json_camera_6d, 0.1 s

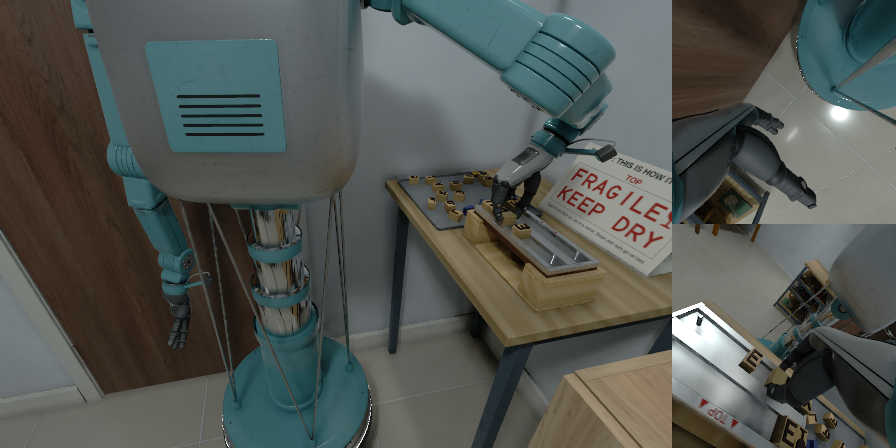R 350 -20 715, 3 85 52, -98 12 -14, 13, tips 15 25 124, 15 63 125, 7 45 63. L -415 309 906, -2 92 -40, 23 -38 -90, 96, tips 15 12 123, 21 -106 124, 4 -106 125. Base. Camera 1268, -3 -85 -52
{"right": {"position": [0.350, -0.020, 0.715], "rotation": [0.186, 0.508, -0.841, -0.982, 0.122, -0.143], "gripper": 0.013, "thumb": [0.015, 0.025, 0.124], "index": [0.015, 0.063, 0.125], "middle": [0.007, 0.045, 0.063]}, "left": {"position": [-0.415, 0.309, 0.906], "rotation": [0.974, 0.110, 0.198, 0.226, -0.383, -0.896], "gripper": 0.096, "thumb": [0.015, 0.012, 0.123], "index": [0.021, -0.106, 0.124], "middle": [0.004, -0.106, 0.125]}, "base": [0.000, 0.000, 0.000]}

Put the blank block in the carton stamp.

{"right": {"position": [0.350, -0.020, 0.715], "rotation": [0.186, 0.508, -0.841, -0.982, 0.122, -0.143], "gripper": 0.000, "thumb": [0.015, 0.032, 0.123], "index": [0.016, 0.057, 0.124], "middle": [0.007, 0.045, 0.063]}, "left": {"position": [-0.415, 0.309, 0.906], "rotation": [0.974, 0.110, 0.198, 0.226, -0.383, -0.896], "gripper": 0.096, "thumb": [0.015, 0.012, 0.123], "index": [0.021, -0.106, 0.124], "middle": [0.004, -0.106, 0.125]}, "base": [0.000, 0.000, 0.000]}
